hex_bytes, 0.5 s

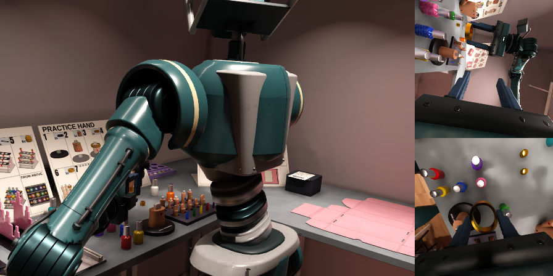R -211 405 1222, -1 100 1, -82 -1 57, 52. L -172 344 1046, 26 0 97, 0 -100 0, 56. Base. Camera 527, 1 18 98, 100 -7 0

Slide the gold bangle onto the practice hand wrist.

6704F17E68167F98569D58008008008008008007D8800800800
